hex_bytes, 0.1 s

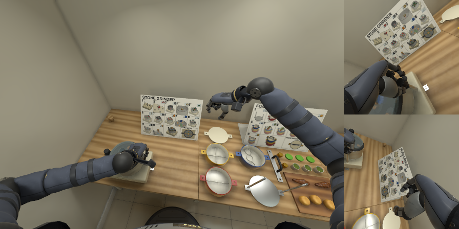R 200 453 403, 0 100 0, -71 0 70, 27, tips 14 18 124, 15 75 126, 6 44 74, -10 40 66, -22 39 60. L -148 653 278, 0 100 0, -14 0 -99, 4, tips 8 -33 126, 26 -59 125, 7 -45 70, -10 -42 62, -22 -40 56. Base. Head 0 49. Camera 830, 0 75 66, 100 0 0

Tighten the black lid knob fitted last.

800800800800800800B7B800800800800800800800800800800800800800800800800800800800800800FFF7938B881F84D76082D800800800800800800800800800800800800800800
